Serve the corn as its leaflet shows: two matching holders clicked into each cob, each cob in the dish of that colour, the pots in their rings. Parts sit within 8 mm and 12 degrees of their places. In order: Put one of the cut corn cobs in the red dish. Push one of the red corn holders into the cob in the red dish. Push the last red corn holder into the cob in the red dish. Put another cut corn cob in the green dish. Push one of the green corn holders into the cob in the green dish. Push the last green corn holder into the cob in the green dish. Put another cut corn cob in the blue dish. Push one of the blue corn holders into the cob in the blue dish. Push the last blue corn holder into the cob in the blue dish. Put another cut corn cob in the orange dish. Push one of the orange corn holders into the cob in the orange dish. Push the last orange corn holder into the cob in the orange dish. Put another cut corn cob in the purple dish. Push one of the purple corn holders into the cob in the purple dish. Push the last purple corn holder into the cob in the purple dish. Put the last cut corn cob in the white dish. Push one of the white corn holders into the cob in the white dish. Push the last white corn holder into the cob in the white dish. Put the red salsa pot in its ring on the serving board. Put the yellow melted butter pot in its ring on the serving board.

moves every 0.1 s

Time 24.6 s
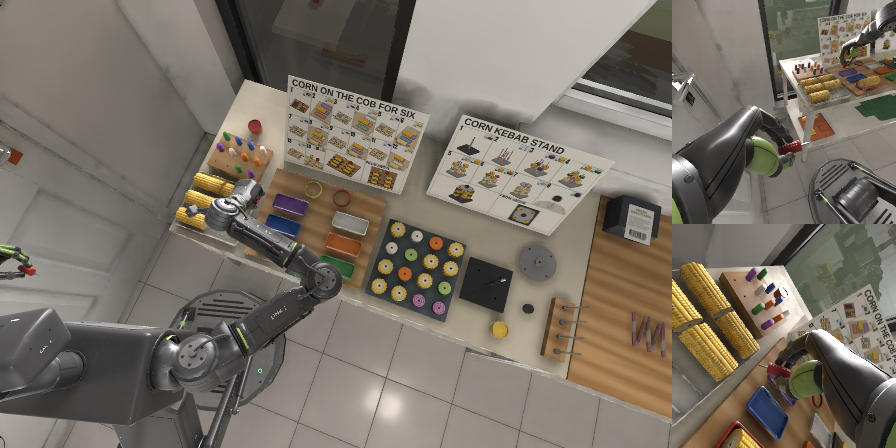C575 R433760334519598497503503600011t514535624i524562626m506560625r490542556l478541551e489724269 L294733278552584484470500405012t515468624i524441626m506441625r490457556l478458551e254682191

R530502473496508516500
R529502473496508517500
R529501473497508517500
R529501473497508516500
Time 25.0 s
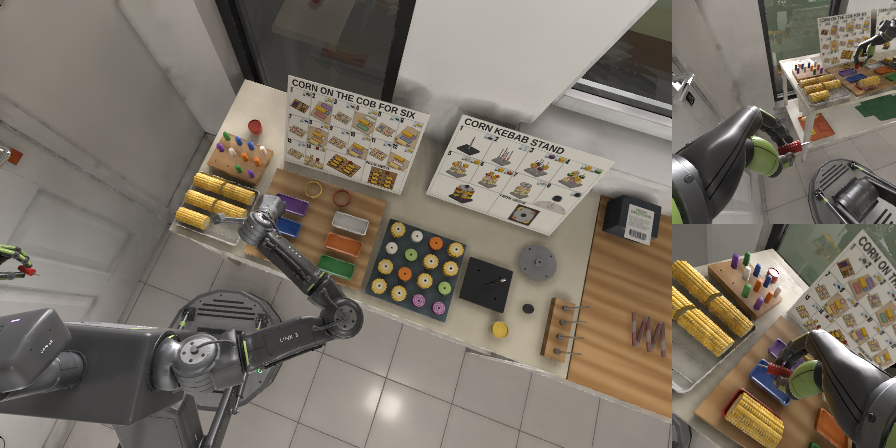C575 R446761321490599490515511598011t514535624i524561626m506560625r490542556l478541551e501718247 L294732278551584484470500405012t515468624i524441626m506441625r490457556l478458551e254682191

R528502473497508516500
R528502473497507516500
R529502472496507516500
R529502473496508516500
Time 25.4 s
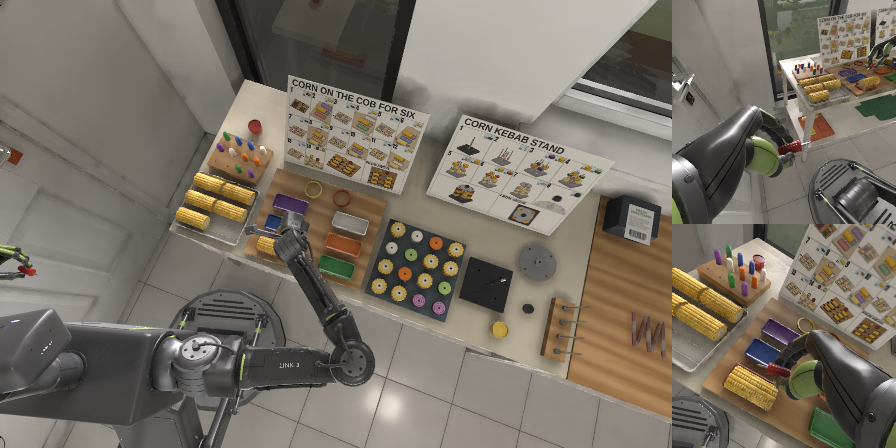C575 R457762309466593487522522595011t514535624i524561626m506560625r490542556l478541551e506703225 L294732278551584484470500405012t515468624i524441626m506441625r490457556l478458551e254682191

R528503473497508516500
R527503474497508516500 L500500501
R523502480498506513500
R516501487499505509500
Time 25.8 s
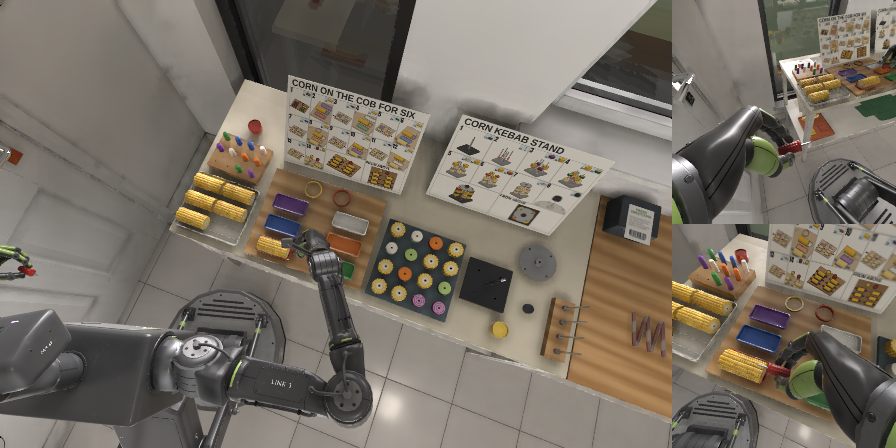C575 R468763298445583488527531591011t514534624i524561626m506560625r490542556l478541551e504689212 L294732278551584484470500405012t515468624i524441626m506441625r490457556l478458551e254682191

R509501492499503505500
R504500496498501503500
hold
R500500500t504513496i498491497r500501499
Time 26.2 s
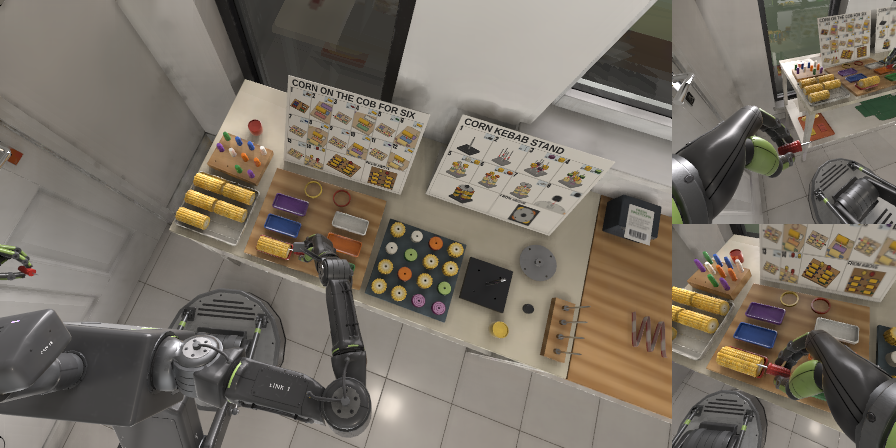C575 R471763296440579488528534590011t514535624i524561626m506560625r490542556l478541551e503688210 L294732278551584484470500405012t515468624i524441626m506441625r490457556l478458551e254682191

R499500500500500500500
hold
R500500501
hold
hold
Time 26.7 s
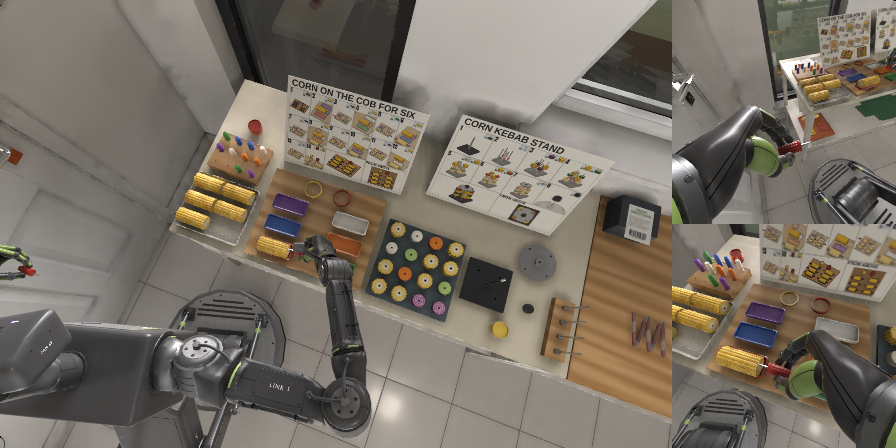C575 R471763296440579488528534590011t515534624i524562626m506560625r490543556l478541551e503688210 L294732278551584484470500405012t515468624i524441626m506441625r490457556l478458551e254682191

hold
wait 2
R498500502 L499500502
hold
R499500502 L499500502
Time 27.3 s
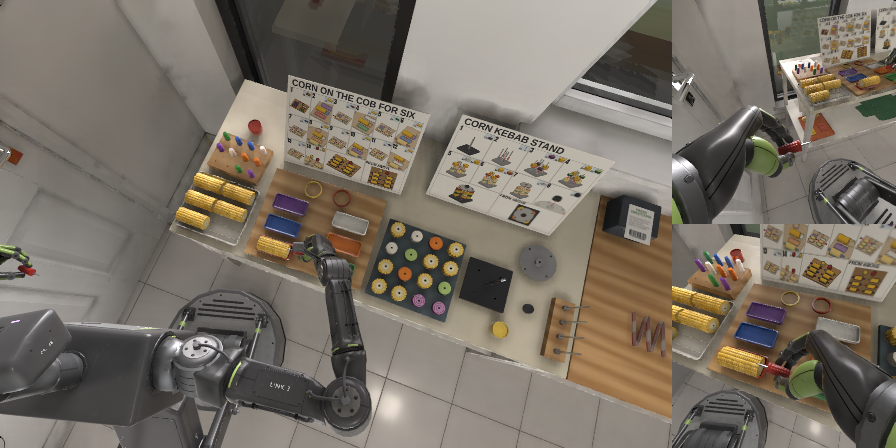C575 R470763296440579488528534590011t515534624i524562626m506560625r490543556l478541551e503688210 L294733278551584484470500405012t515468624i524441626m506441625r490457556l478458551e254682191

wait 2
Rt502513496i498491497m501495498
B501496491
B504487475
B506478457
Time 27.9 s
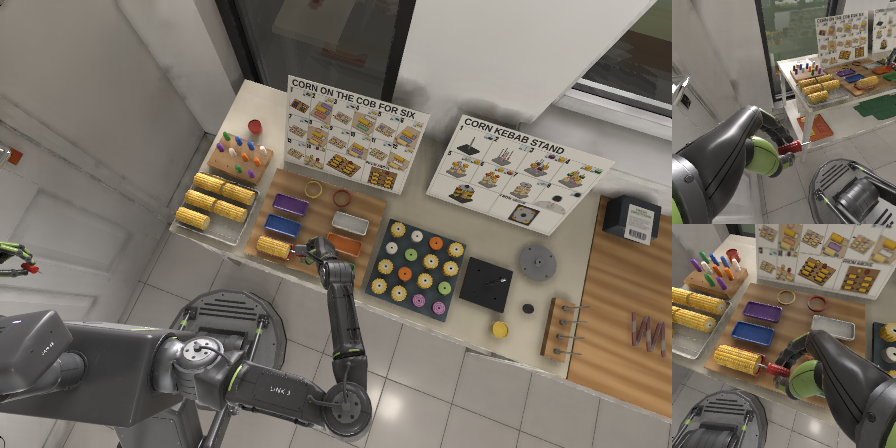C575 R472763294440579489530534589011t515534624i524561625m507560625r490543556l478541551e505688206 L296733280551584483468501405012t515468624i524441626m506441625r490457556l478458551e255682195

B507473445
B508470440
B508471443
B506476453
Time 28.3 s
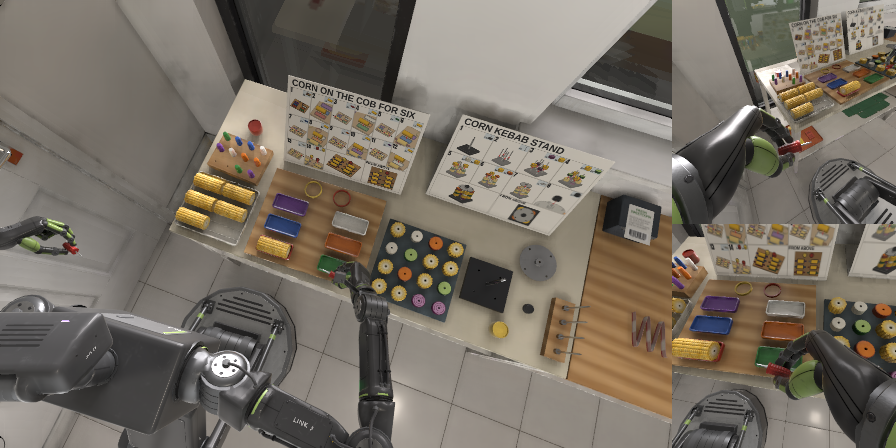C575 R499763277439579500545535582011t515534624i524561625m507560625r490543556l478541551e513688186 L323732295547584474451500413012t515468624i524441626m506441625r490457556l478458551e265682217

B503485470
B501494488
hold
hold
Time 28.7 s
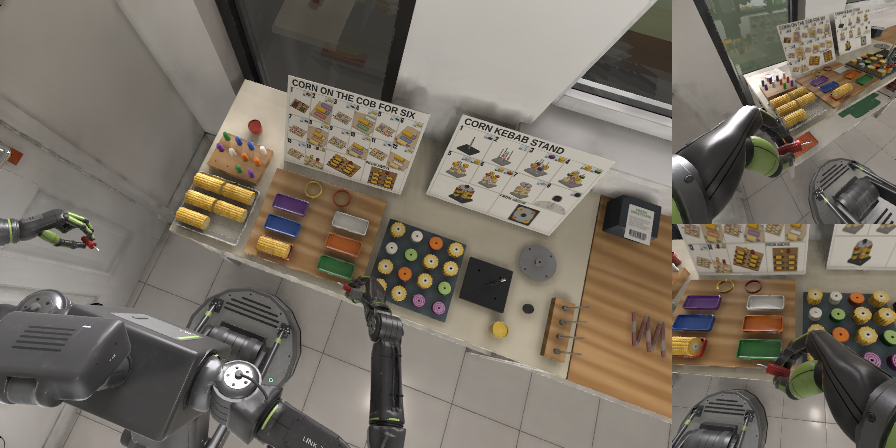C575 R506763270439579504550534580011t515534624i524561625m507560625r490543556l478541551e515688178 L331732298545584472447500415012t515468624i524441626m506441625r490457556l478458551e269682224

hold
hold
hold
hold
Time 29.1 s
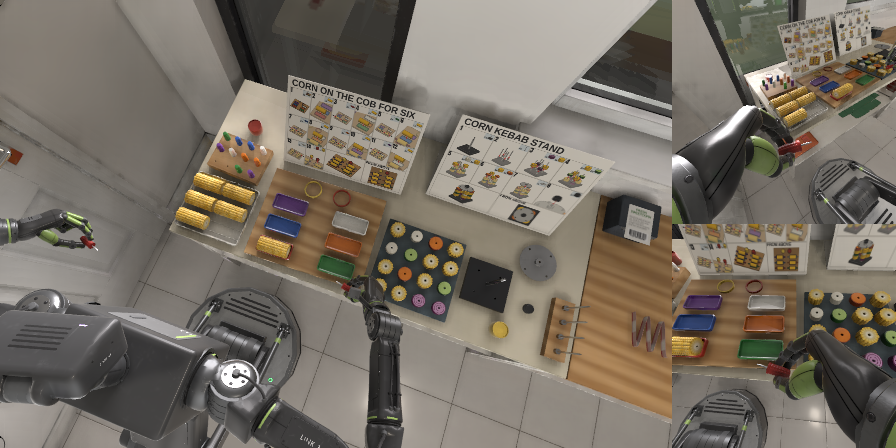C575 R505763270439579504550534580011t515534624i524561625m507560625r490543556l478541551e515688179 L330733298546584472447500415012t515468624i524441626m506441625r490457556l478458551e269682224

Lt502487497m500505498
hold
hold
R490500509502498499500 L509502512500499500500
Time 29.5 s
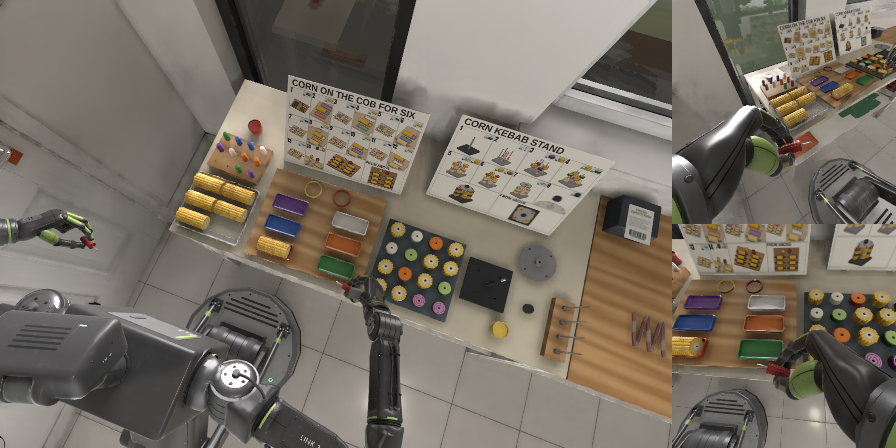C575 R505763270439579504550534580011t515534624i524561625m507560625r490543556l478541551e515688179 L330733298546584472447500415012t515468625i524441626m506441625r490457556l478458551e269682224

R479499517505496497500 L520503524500498500500
R470499524508494496500 L528505534500498500500
R465499529509492496500 L531506540500497500500
R462499530510491495500 L533507542500497499500
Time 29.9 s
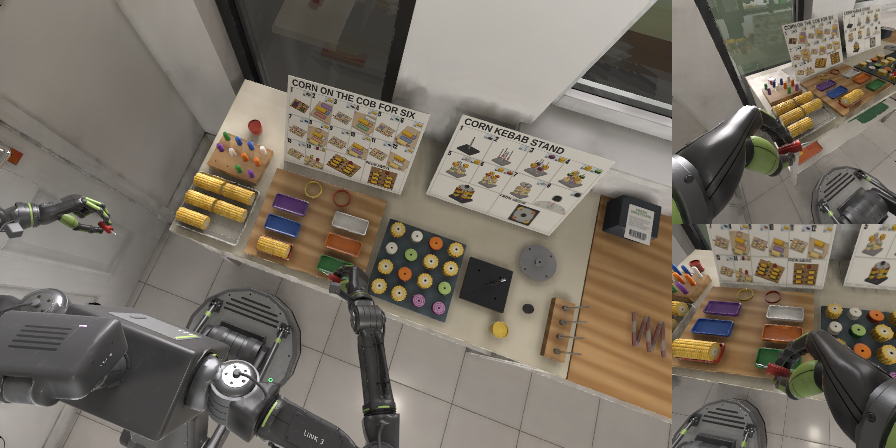C575 R496763278442581507545525586011t515534624i523561625m507560625r490543556l478541551e518692183 L339734308546584472449500414012t515468625i524441626m506441625r490457556l478458551e265681243

R461500530510492495500 L534506541500496499500
R462499529510492496500 L536507536501496499500
R464499527510492496500 L539509530501496500500
R471499522508494496500 L544512520500496500500
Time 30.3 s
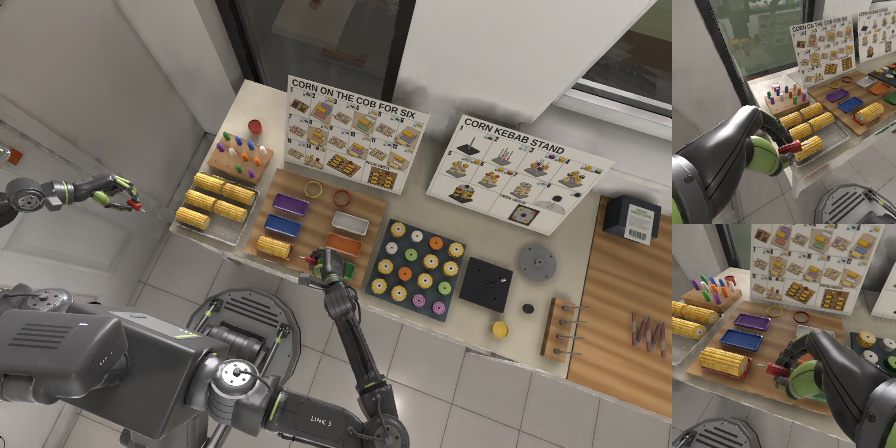C575 R477763291447584513534507594011t515534624i523561625m507560625r490543556l478541551e522704192 L355739327547584474453499412012t515468625i524441626m506441625r490457556l478458551e265689268

R479499516506496497500 L547513511500495500500
R488499509504498498500 L549514505501495500500
R494500504502499499500 L551514503501494499500
R497500501 L551514501501495499500
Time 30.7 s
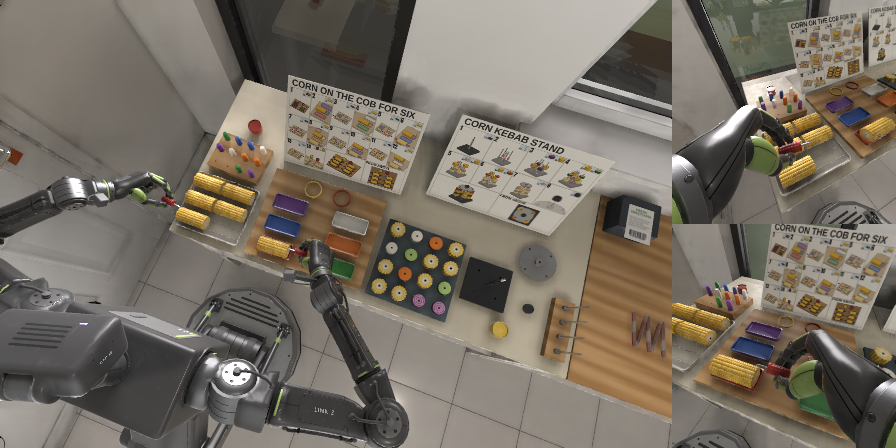C575 R470763296449585516530500595011t515534624i523561625m507560625r490543556l478541551e522710197 L376745331549584477459499409012t515468625i524441626m506441625r490457556l478458551e273714288

L551515498501495500500
L547516490501495501500
R501499500 L545516482501496500500t503487496
L542516476500497500500
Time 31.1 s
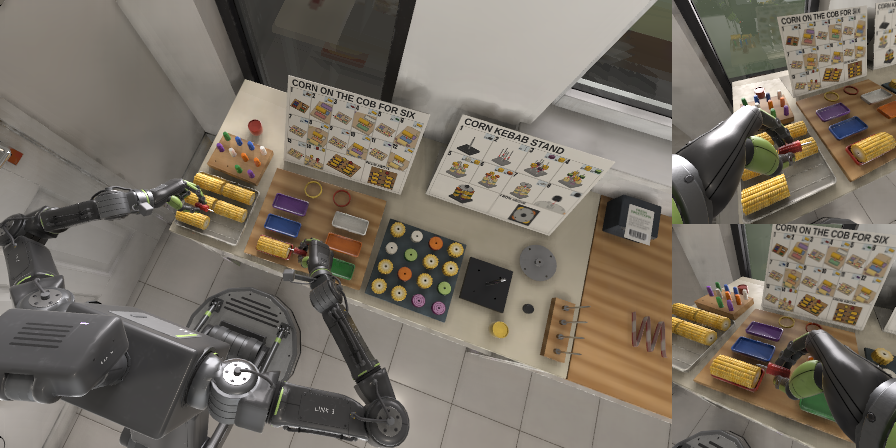C575 R470763296449585516530500595011t515534624i523561625m507560625r490543556l478541551e522710198 L397753328550584481464500407012t515467625i523441626m506441625r490457556l478458551e292734302

L540516471500497500500
R499499499 L540516469500496500500
L538515470500497500500
L530511476501498500500
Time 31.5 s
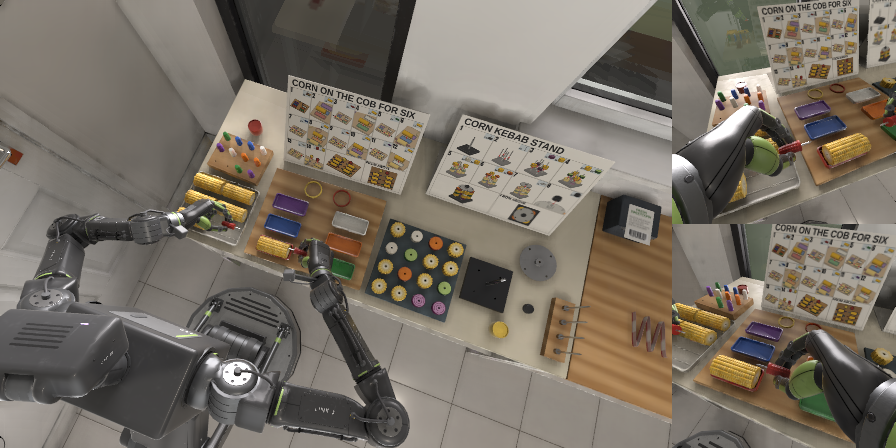C575 R470763296449584516530500595011t515534624i523561625m507560625r490543556l478541551e522710198 L415760316551584482469499405012t516467625i524441626m506441625r490457556l478458551e312749306

L520508484501498500500
L511505490
L505502495
L501500498
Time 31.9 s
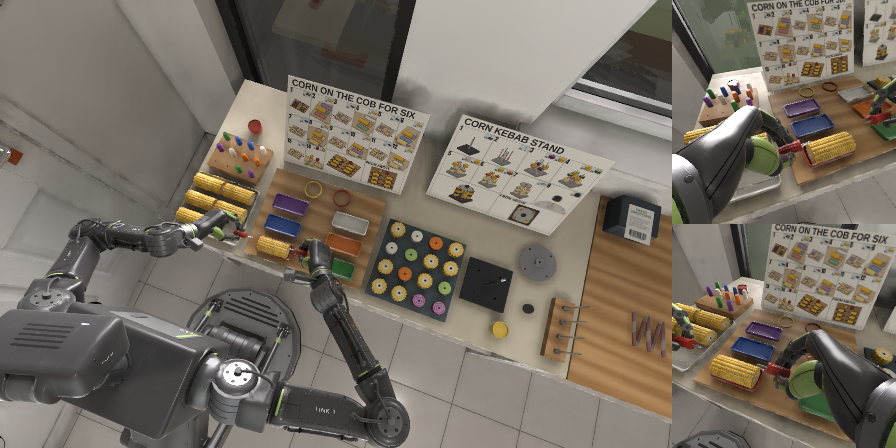C575 R471763296449584516530500595011t515534624i523561625m507560625r490543556l478541551e522710198 L422763311551584484470500405012t516467625i524441626m506441625r490457556l478458551e321754305

hold
R499499500
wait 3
Lt501487496
R498499499
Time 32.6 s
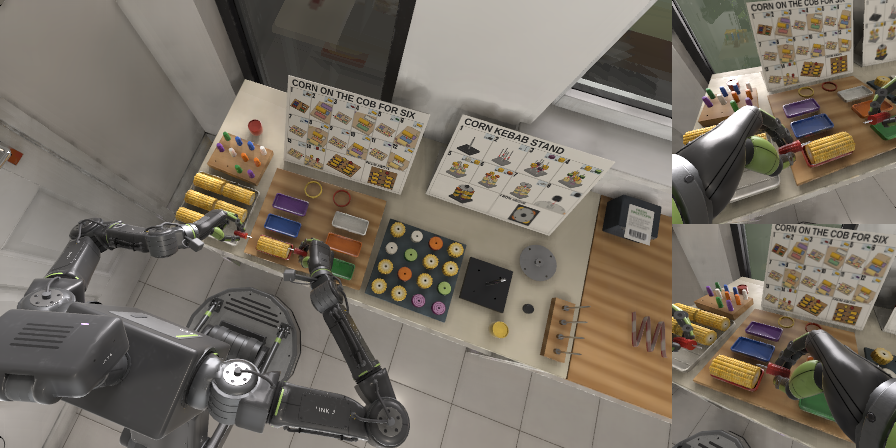C575 R471763296449584516530500595011t515534624i523561625m507560625r490543556l478541551e522710198 L422763311551584484470500405012t515467625i524441626m506441625r490457556l478458551e321754305

R498498499 L498499499
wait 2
R499499499
hold
R498505499 L499505501
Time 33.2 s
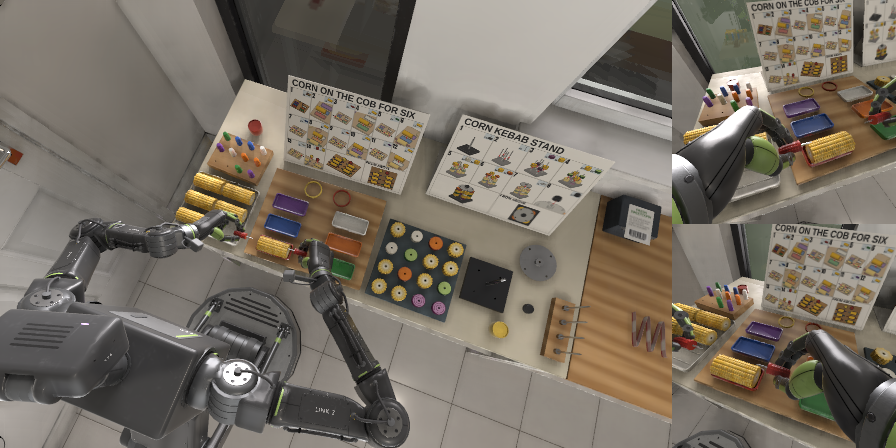C575 R470763296449584516530500595011t515534624i523561625m507560625r490543556l478541551e522710197 L422763311551584484470500405012t515467625i524441626m506441625r490457556l478458551e321754305

R498516499500501499500 L498515502
R498525500 L498524502
R498527500 L498526501
R499524499 L499523500
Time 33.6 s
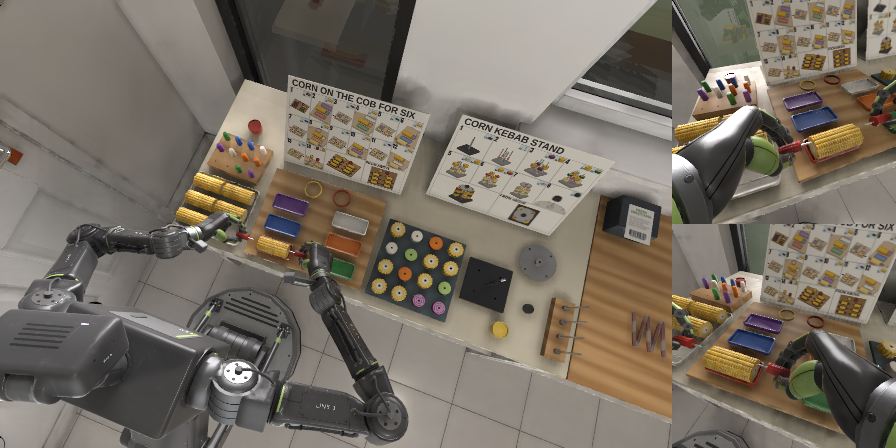C575 R470771296450585517531500595011t515534624i523561625m507560625r490543556l478541551e522714199 L422770312551584484470500405012t515467625i524441626m506441625r490457556l478458551e317757301

R500518499 L499518499
R499511500 L499513499
R499506500 L499507500
R499503500 L499503500
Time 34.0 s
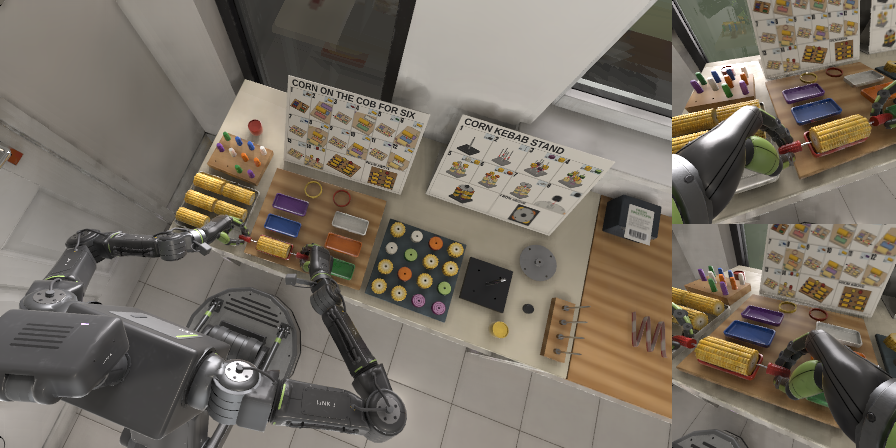C575 R470778296450585517531500595011t515534624i523561625m507560625r490543556l478541551e522716200 L422778312551584484470500405012t515467625i524441626m506441625r490457556l478458551e316759298

hold
hold
hold
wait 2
R496499501500501500500 L501499500500500501500
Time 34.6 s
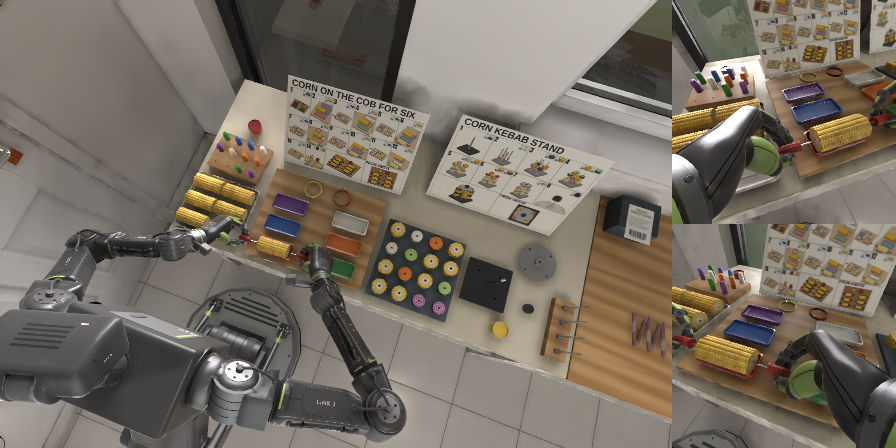C575 R470779296450585517531500595011t515534624i523561625m507560625r490543556l478541551e522717200 L422778312551584484470500405012t515467625i524441626m506441625r490457556l478458551e316759298

R494499502500501501500 L504499499
R494499502 L505499498e507500503
R495499501 L504499498e506500503
R495499501 L503499499e505501501
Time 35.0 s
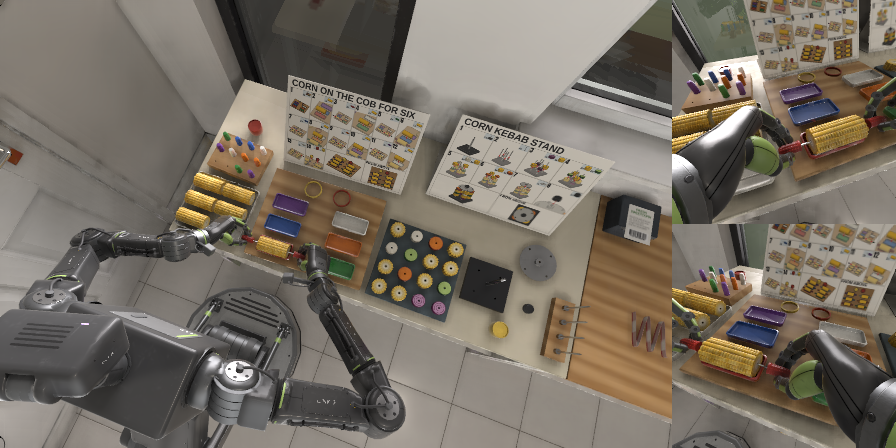C575 R468779296449584517532500595011t515534624i523561625m507560625r490543556l478541551e522718201 L424778311550585484470500405012t515467625i524441626m506441625r490457556l478458551e319759299

R496499501 L502499499e504501500
R497499501 L501499499e502500500
L500499499
hold
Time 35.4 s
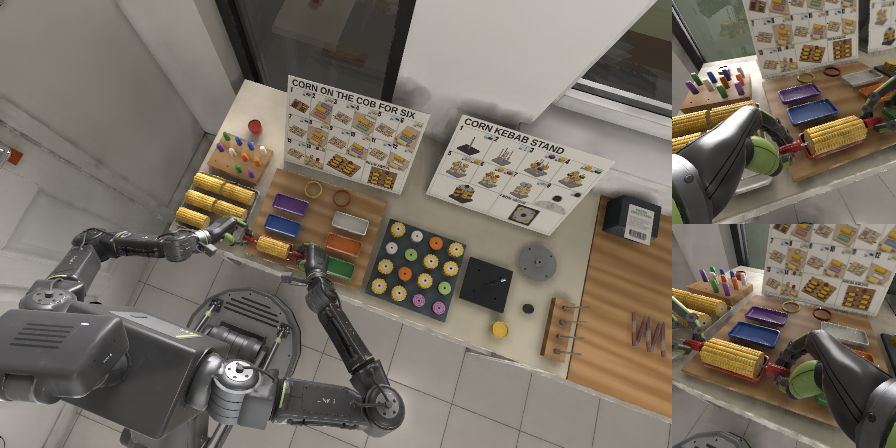C575 R467779297449584517532500595011t515534624i523561625m507560625r490543556l478541551e522719201 L425778311550585484470500405012t515467625i524441626m506441625r490457556l478458551e320759299

hold
R497499500t503519494i499489497m499492497 L501499499t501481493i499509497m499507497
R495499501t503521493i498488496m499491496 L503499498t501479492m499508497
R493499502 L504499498t502478491i498511496m499510496
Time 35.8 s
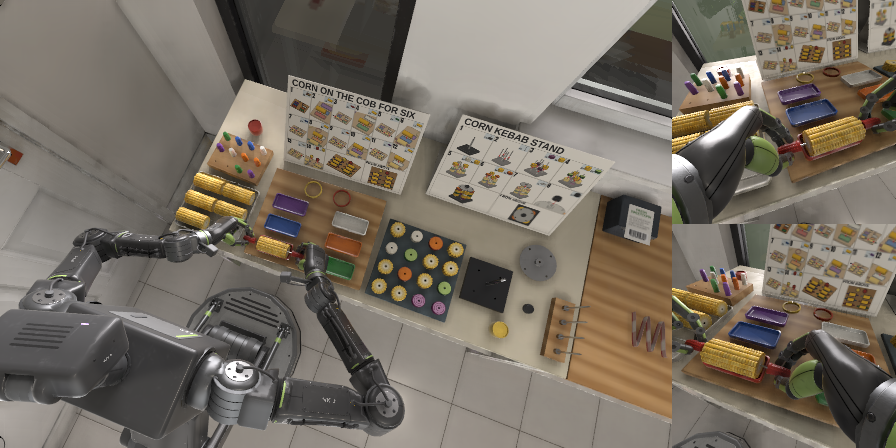C575 R466779297449584517532500595011t514535624i524561626m507560625r490543556l478541551e521720202 L425778311550585484470500404011t514466624i524441626m506440626r490457556l478458551e320760299

R493499503t504523491i498487495m499490495 L504499498t503475490i498513495m500512495
R492499503t505527488i498485494m499488494 L505499498t504472488i497515494m500515493
R492499503t506528488i498484494m499487494 L505500498t504471487
R492499503i497485494 L505500498
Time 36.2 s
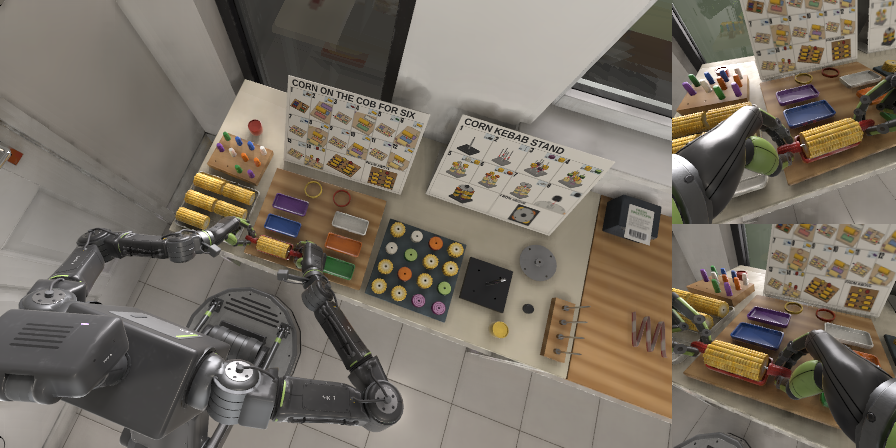C575 R465779298450585517532500595010t513535624i524560625m506559625r490543556l478541551e521722203 L427778311550585484471500404010t513466624i524442625m506440626r490457556l478458551e322760299

R490498503 L507499497t505471487
R488499503e500505507 L508499496500500499500
R487499503 L510499494
R487499503 L510500494
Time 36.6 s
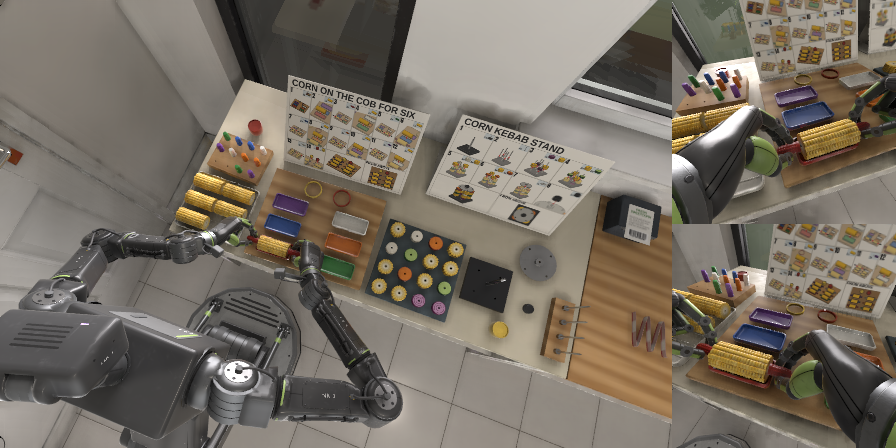C575 R463779299450585517533500594010t512535624i523560625m506559625r490543556l478541551e521723205 L429778310550585485472500404010t513466624i523442625m506441625r490457556l478458551e325761299

R487499502t508529487 L509500494t507471487
R487499502t506529487 L507500495t506471488m499515493
L508500495
hold
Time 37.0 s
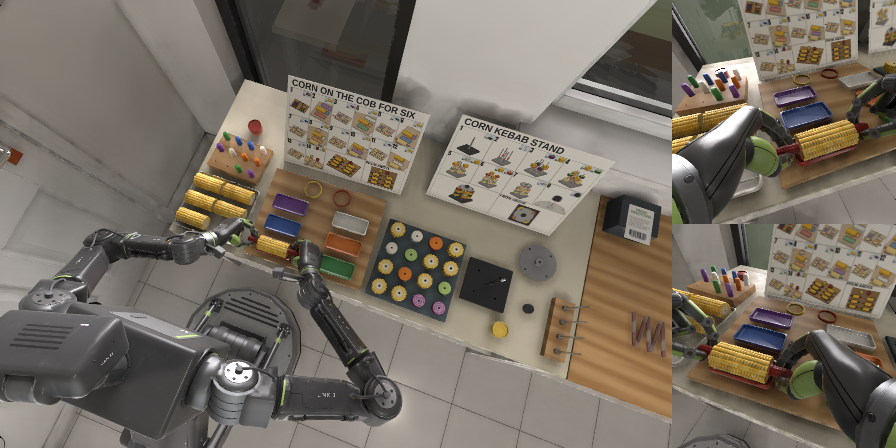C575 R463779299451585517533500594010t510534624i522559624m506559624r490543556l478541551e521724206 L430778310550586486472500404010t511467624i523443625m506441625r490457556l478458551e326761299

hold
hold
R493500500 L501500497
R498499498t506523492i499490497m500491496 L496500498t505477491i499510496m500511495
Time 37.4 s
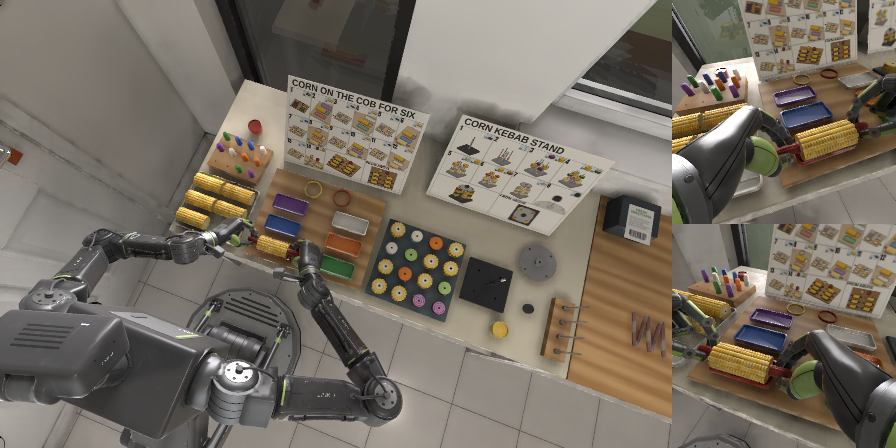C575 R463779299450585518533500594010t511534624i523559624m506559624r490543556l478541551e521723205 L429778310550585485472500404010t512467624i523443625m506442625r490457556l478458551e326761299

R500500498t501508498i500497499m500497499 L496500499t501492498i499503499m500504499
R500498498t498499500i500501500m500501500 L497498500t498501500i499499500m500499500
R500490498t498497500i499503500m500503500 L497489500t498503500i499497500m499497500
R499479500t498500500i499499500m500500499 L497479502t498504500i500495500m500495500e503491511
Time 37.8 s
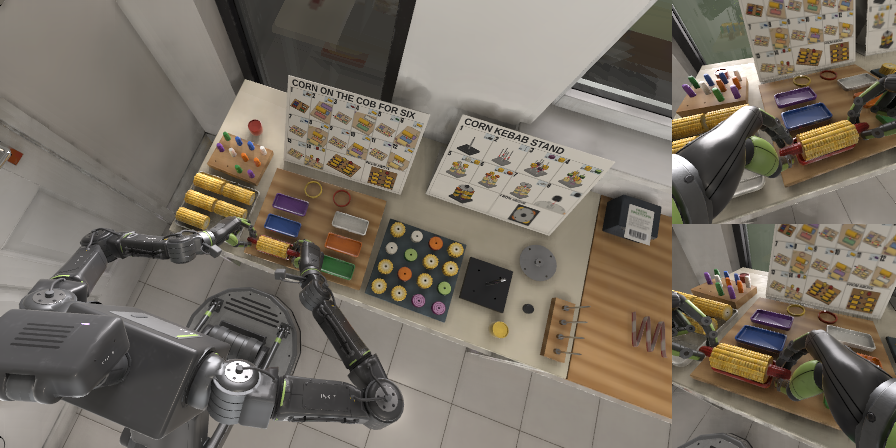C575 R463776299449584517532500595015t511531625i523562625m506561625r490543556l478541551e521722204 L428775310551585485471500404015t512470624i523441625m506439625r490457556l478458551e324761300

R493470504500500498500t499499500i500501500m500501500 L495472507500500501500t501507499i501491500m500491500r500502504l501502502
R485467509500501496500t500494499i500505500m500505500r500499501l500500501 L491472515501501503500t502505499m500493500r500501504l500501503
R473472516500501493500t503490499i501508500m500510500r500498504l500499503 L485479528502501505500t503502500m500496500r500502507l501502506
R463480523500501490500t504495500i501504501m500505501l501497504 L479488539503501506500r500500504l500501504
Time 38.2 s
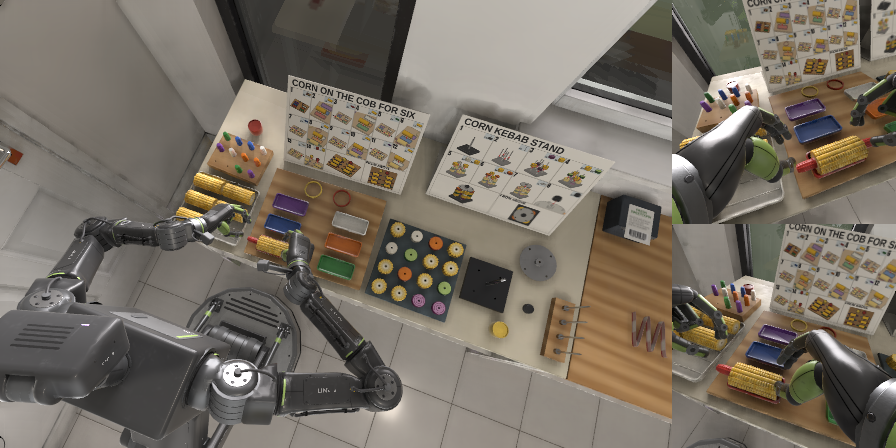C575 R455764303456588518533497594028t512525624i523567625m506568625r490541558l478541553e521724212 L423765319546588486470501405028t514475624i524433625m506432625r490459562l478460556e324754307

R457486528500502487500t504494501i501507501m500507501r500499507l501498505e482535573 L476494545503501507500r500500503
R455491528500502487500t502495500i500507500m500506500r500499505l500499503e472529579 L476495546503501507500r500500502l500500502
R454495529500502487500t501495500i500507500m500506500r500499504l500500502e462524579 L476495547503500508500r500500502
R453498528500502486500r500500502l500500502e455518575 L475496546504500508500t501498500i500499500r500501503l501500503
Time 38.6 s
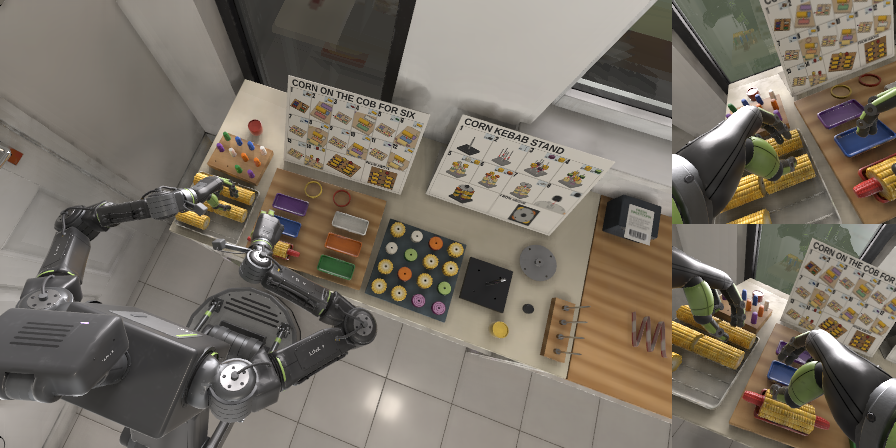C575 R437761316474595519534491594040t514519624i523574625m506574625r490540564l478539557e509738244 L412764340536593489469501405027t515475624i524433625m506432625r490459564l478461558e316745311

R453499527500502486500t501496500i500504500m500504500r500500502e451509568 L476495545504501507500t500499500r500500502l501500501
R453501527500502486500t501495500i500505500m500505500r500500502l501500502e447503561 L476496546504501508500r500501501l501500501
R455505527501502487500e447500550 L476496546504500508500
R458509526501501488500t500496500i500503500m500503500l500500501e449498540 L476496546504500508500t500499500i500499500
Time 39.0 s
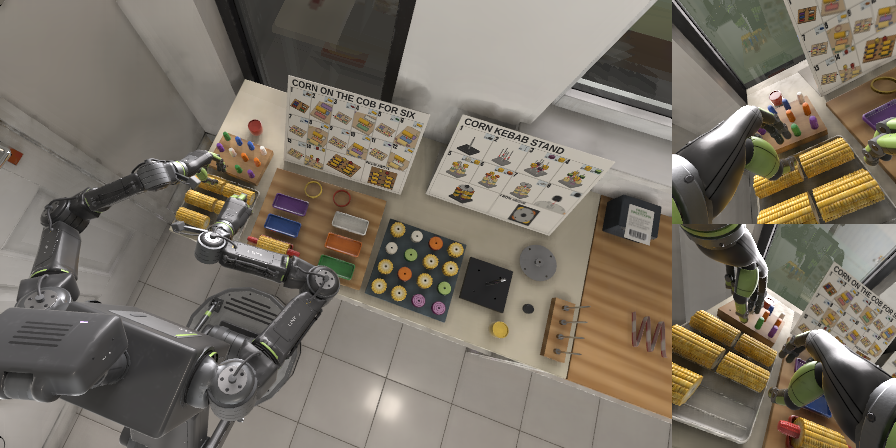C575 R417763327494598520534483593050t515515624i523579626m506579625r490540566l479539559e486740270 L401763360524597494468502405027t515474624i524432625m506432625r490460566l479461559e312737314

R467509519500501490500m500502500l500500501e459497528 L477495545503501507500t500501500i500501500
R477506513500501493500 L478495545504501507500
R488503507 L478495545504500508500t500501500
R494502503501500499500 L479496542504500508500
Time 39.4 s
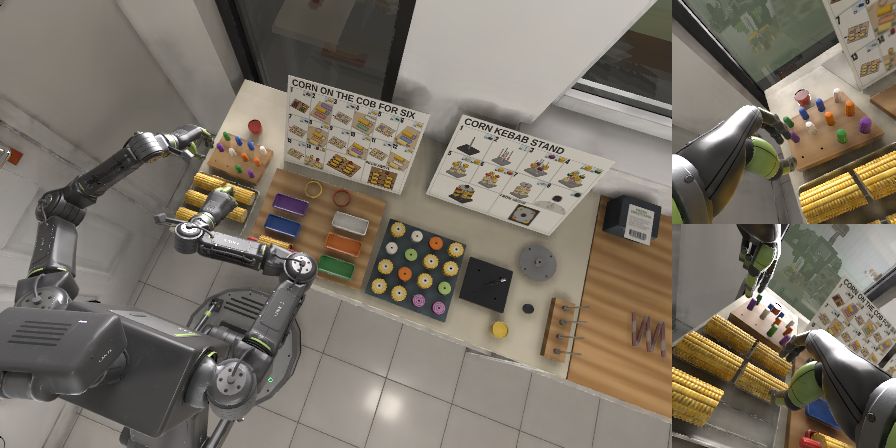C575 R409766333503598520533480592053t515513624i523580625m506581625r490540566l479539560e472739278 L389761380513599498467502406027t515474624i524433625m506432625r490460566l479461559e312731317

L484497534503500506500
L488497524503500504500
R501499498500500500500 L492497514502500503500
L496498507
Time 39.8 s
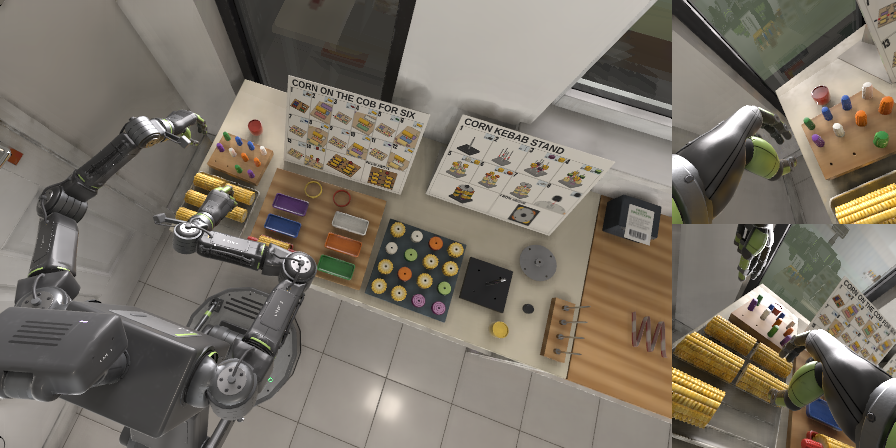C575 R408766333504598521533479592053t515513624i523580625m506581625r490540566l479539560e471739278 L384761390508600500466503406027t515474624i524433625m506432625r490460566l479461559e315728319

R500499499
hold
hold
hold
L500499499
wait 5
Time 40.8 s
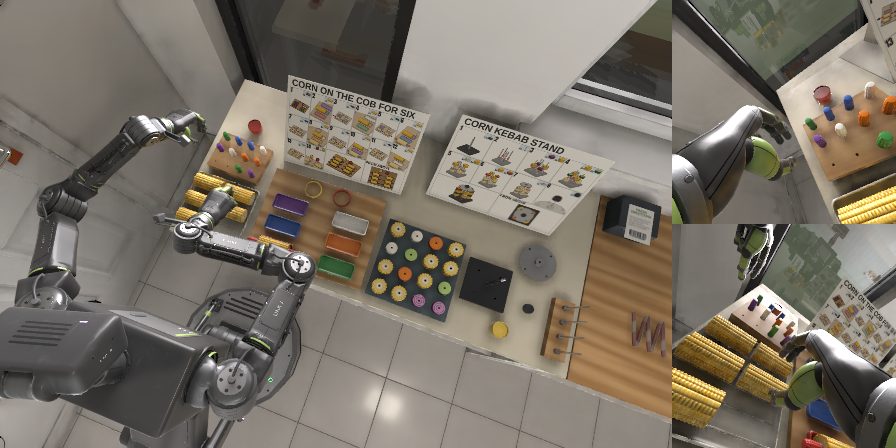C575 R408766333504598521533479592053t515513624i523580625m506581625r490540566l479539560e471739279 L384761391508600500466503406027t515474624i524433625m506432625r490460566l479461559e315728319

R502499498 L502498498
R503499498
R502499498 L502498498
hold
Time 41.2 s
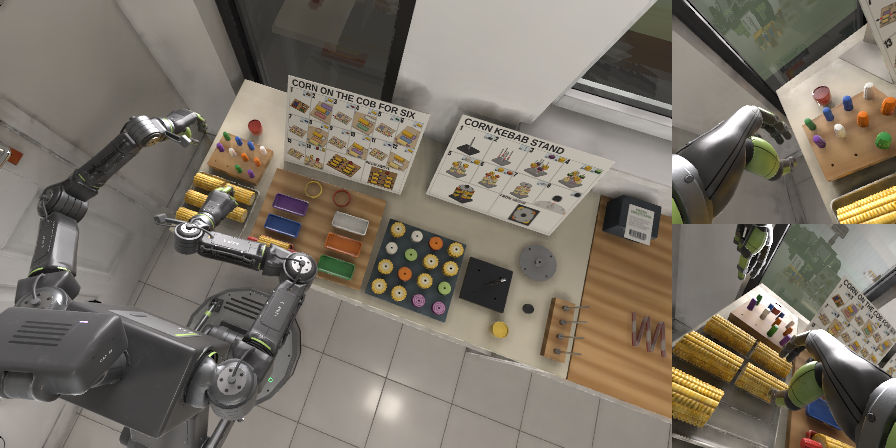C575 R409766333504598521533479592053t515513624i523580625m506581625r490540566l479539560e472739278 L384761390508600500466503406027t515474624i524433625m506432625r490460566l479461559e315728319

hold
R501509498
R502520497500499500500
R502525498
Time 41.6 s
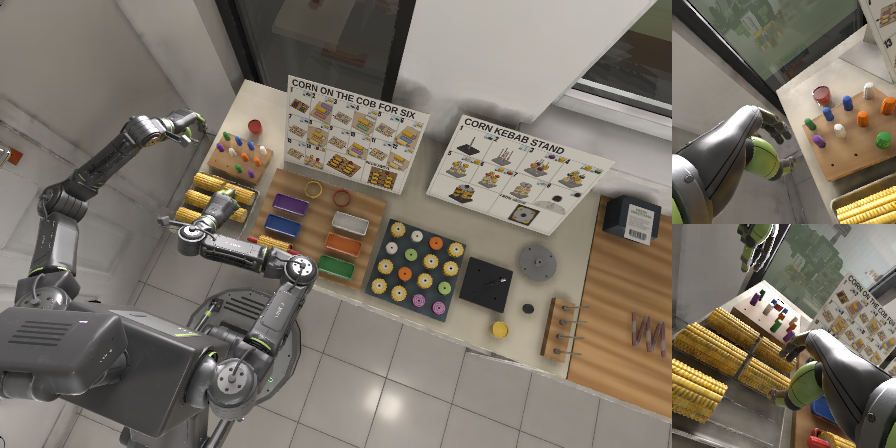C575 R409772332504598520532480592053t515513624i523580625m506581625r490540566l479539560e472741277 L384761390508600500466503406027t515474624i524433625m506432625r490460566l479461559e315728319

R501523499e501508494
R501519498e501506496
R501514499e500505497
R501510499
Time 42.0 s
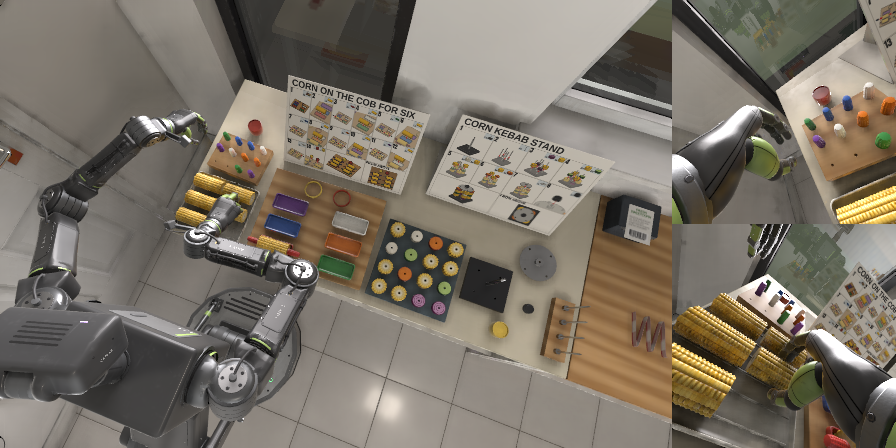C575 R409780332504598520532480592053t515513624i523580625m506581625r490540566l479539560e473744275 L384761390508600500466503406027t515474624i524433625m506432625r490460566l479461559e315728319

R501506499t500506500i500495500m500495500
R501503499
Ri500495500m500495500
Rt500504500i500501500m500495500
Rt500499500i500499500m500499500
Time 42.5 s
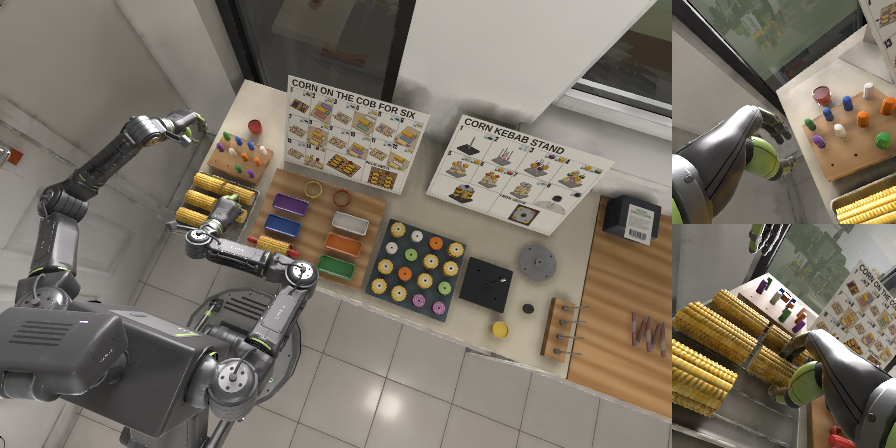C575 R409782332504598521532479592044t515518624i523577626m506576625r490540566l479539560e473745274 L384761390508600500466503406027t515474624i524433625m506432625r490460566l479461559e315728319

Rt500508499i500495499m500497499r500500499l500500499
Rt501517497i499490499m500492498r500500497l501500497
Rt502523495i499488498m500489497
Rr500500497l501501497
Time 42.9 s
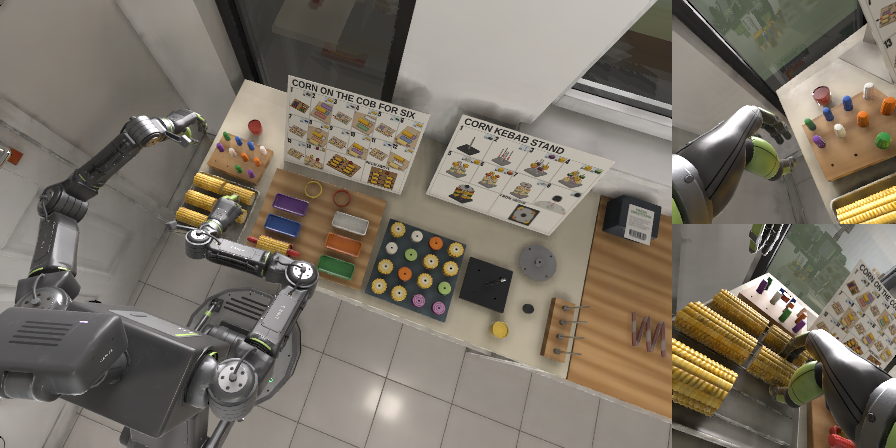C575 R409782332504598520532480592041t515519624i523575625m506575625r490540564l479539558e473745274 L384761390508600500466503406027t515474624i524433625m506432625r490460566l479461559e315728319

R500498499t502523495i499488498m500489497r500500497l501500497 L501499499501500501500
R500490499r500500497 L504498499502501505500
R501480499t502523494r500500497l500500498 L507498500504501509500
R503469498r500500497l500500498 L510498501506501513500
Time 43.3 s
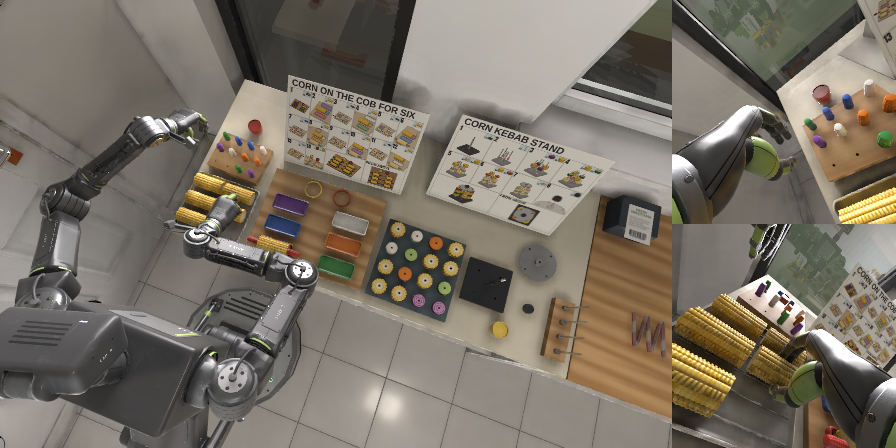C575 R409778332504598520532479592040t515519624i524574625m507574625r491540560l479539554e473744275 L385761391501600503465503406027t515474624i524433625m506432625r490460566l479461559e318727320

R506462496e505484508 L512499501507501516500
R516464490499500500500m499489497r500501498l500501498e515484502 L513498501508502517500
R528472484498500501500e526488493 L512498501508502517500
R538480479498500501500e535492484 L512498501508501517500
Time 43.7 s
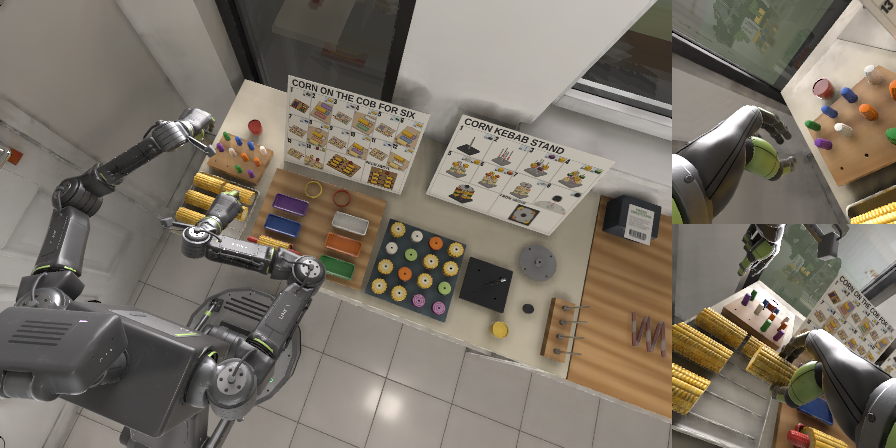C575 R414765330503598520532480593040t515520624i524574626m506574625r491540558l479540552e479738275 L389761392480597512462504407027t515474624i524433625m506432625r490460566l479461559e327725324

R544485475497500501500r499501499l500501499e541493476 L513499501508501517500
R546488474497499501500e543493469 L513499501508502517500
R547492474497499501500e542492464 L511500501508502517500
R547495474497500501500r500501499l500501500e541491459 L511500502508502517500
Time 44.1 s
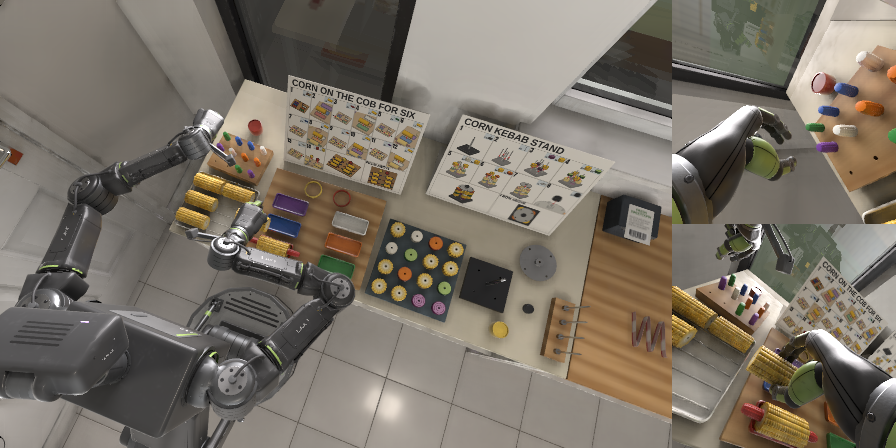C575 R436760319501599515532485594040t515520624i523574626m506574625r490541557l478541551e498735263 L393761394453585524459503409027t515474624i524433625m506432625r490460566l479461559e339723326

R547496474496500501500e539489454 L511500502508501517500
R547497474496500501500e537486449 L511501501508501517500
R547497474497499501500e534482444 L511501501508502517500
R547497474497499501500e529479441 L510501502507502517500
